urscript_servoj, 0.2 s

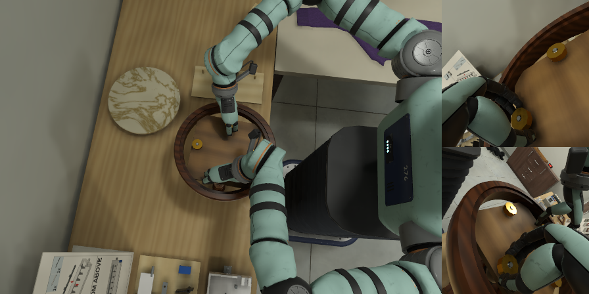R joints 81 56 -73 93 140 -73 -38, 476 -103 986, 0 1 -100, -21 98 1, 22, tips 11 22 104, 21 57 106, 5 56 105. L joints 107 40 -99 110 92 -96 146, 487 52 986, 0 0 -100, -95 -32 0, 32, tips 13 -17 104, 20 -62 105, 5 -61 105. Torso joints 266. Base. Camera 484 191 1841, 1 -25 -97, -99 -11 2
servoj([1.4111, 0.9856, -1.2672, 1.6227, 2.4513, -1.2680, -0.6637]) # right
rq_move(187) # right
set_thumb([0.011, 0.022, 0.104]) # right
set_index([0.021, 0.057, 0.106]) # right
set_middle([0.005, 0.056, 0.105]) # right
servoj([1.8652, 0.6934, -1.7192, 1.9212, 1.6047, -1.6675, 2.5530]) # left
rq_move(153) # left
set_thumb([0.013, -0.017, 0.104]) # left
set_index([0.020, -0.062, 0.105]) # left
set_middle([0.005, -0.061, 0.105]) # left
set_torso([0.266])
set_base([0.000, 0.000, 0.0000])

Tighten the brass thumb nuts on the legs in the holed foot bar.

servoj([1.4092, 0.9868, -1.2684, 1.6250, 2.4488, -1.2667, -0.6635]) # right
rq_move(233) # right
set_thumb([0.014, 0.028, 0.103]) # right
set_index([0.020, 0.053, 0.105]) # right
set_middle([0.005, 0.054, 0.104]) # right
servoj([1.8394, 0.7260, -1.6967, 1.9426, 1.5467, -1.6251, 2.4522]) # left
rq_move(218) # left
set_thumb([0.013, -0.028, 0.104]) # left
set_index([0.020, -0.051, 0.105]) # left
set_middle([0.005, -0.050, 0.105]) # left
